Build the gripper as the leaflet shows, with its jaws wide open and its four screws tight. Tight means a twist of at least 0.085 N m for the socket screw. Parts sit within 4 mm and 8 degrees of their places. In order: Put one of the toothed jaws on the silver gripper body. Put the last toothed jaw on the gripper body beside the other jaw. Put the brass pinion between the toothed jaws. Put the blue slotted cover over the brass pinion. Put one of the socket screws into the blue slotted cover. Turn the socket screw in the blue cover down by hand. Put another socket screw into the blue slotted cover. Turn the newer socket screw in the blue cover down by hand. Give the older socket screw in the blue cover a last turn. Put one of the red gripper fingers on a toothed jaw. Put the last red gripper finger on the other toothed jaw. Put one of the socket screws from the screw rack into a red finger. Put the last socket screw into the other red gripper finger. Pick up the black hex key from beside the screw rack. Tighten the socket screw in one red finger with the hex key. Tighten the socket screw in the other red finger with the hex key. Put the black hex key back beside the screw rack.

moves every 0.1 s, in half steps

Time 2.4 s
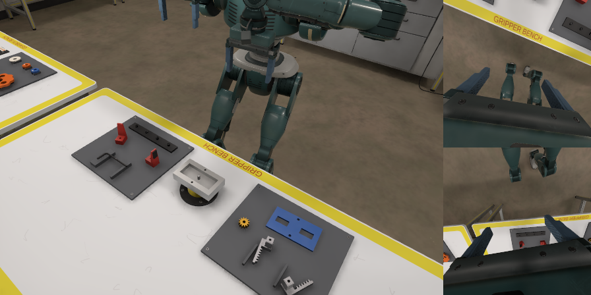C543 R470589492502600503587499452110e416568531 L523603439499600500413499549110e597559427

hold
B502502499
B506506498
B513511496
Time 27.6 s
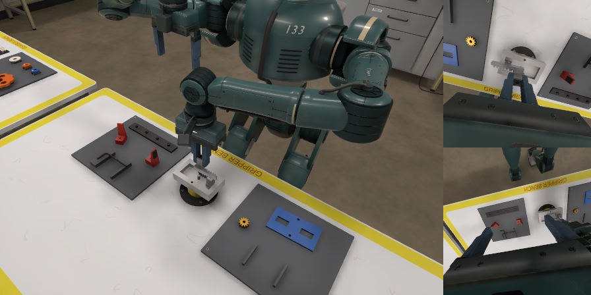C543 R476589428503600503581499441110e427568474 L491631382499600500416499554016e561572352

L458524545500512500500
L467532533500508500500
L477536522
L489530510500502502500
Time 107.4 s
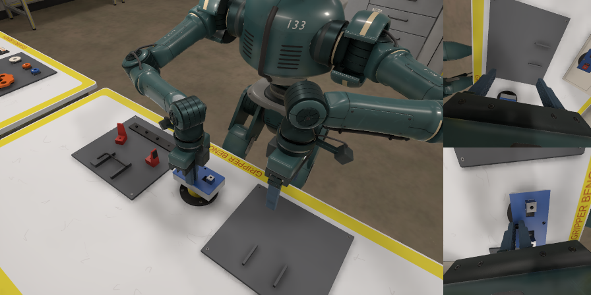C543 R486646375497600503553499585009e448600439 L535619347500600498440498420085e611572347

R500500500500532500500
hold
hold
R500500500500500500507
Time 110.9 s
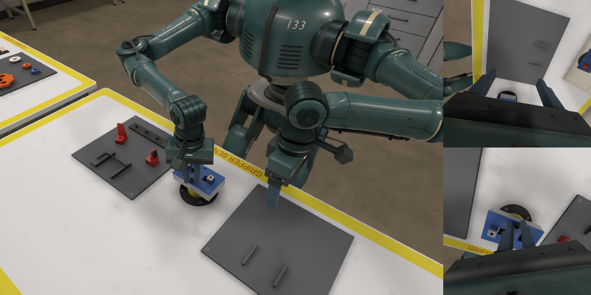C543 R486646375498600495400498494016e446593439 L535619347500600498440498420085e611572347

R500500500500438500500
R500500500500438500500
R500500500500438500500
R500500500500438500500
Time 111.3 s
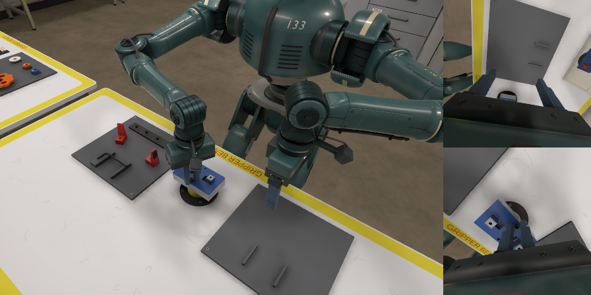C543 R486646375501600495414498450016e445591439 L535619347500600498440498420085e611572347

R500500500500438500500
R500500500500438500500
R500500500500450500500
R500500500500474500500
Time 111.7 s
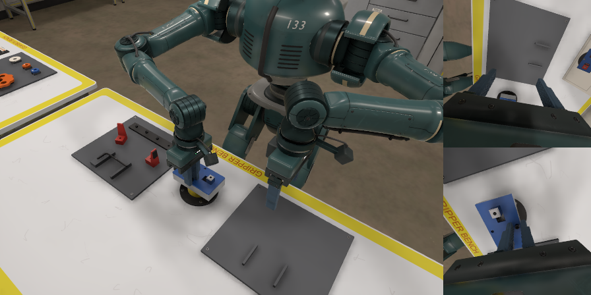C543 R486646375502600496440498420016e445590439 L535619347500600498440498420085e611572347

hold
hold
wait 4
R500500500500500500496
hold
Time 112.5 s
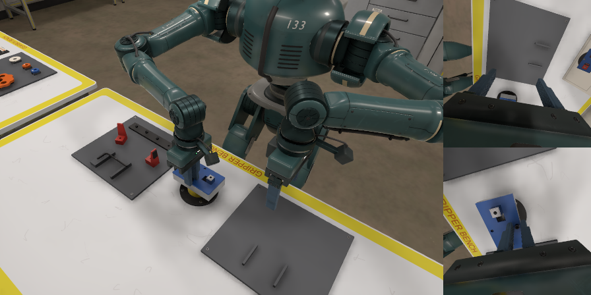C543 R486646375502600496440498420014e445590439 L535619347500600498440498420085e611572347

R500500500500500500496
R500500500500500500497
hold
R500500500500500500497
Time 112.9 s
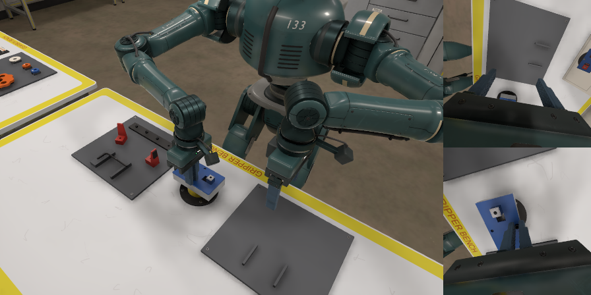C543 R486646375502600496440498420009e445590439 L535619347500600498440498420085e611572347

hold
hold
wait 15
R500500500500512500500
R500500500500540500500
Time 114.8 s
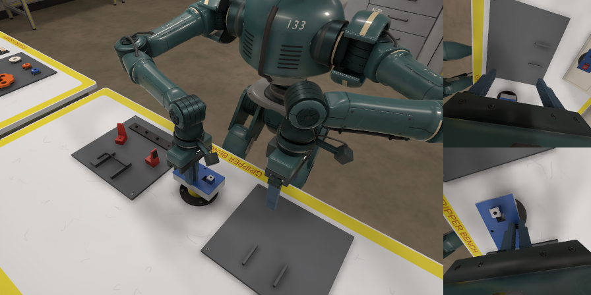C543 R486646375502600496438498422009e445590439 L535619347500600498440498420085e611572347

R500500500500562500500
R500500500500568500500
R500500500500570500500
R500500500500572500500
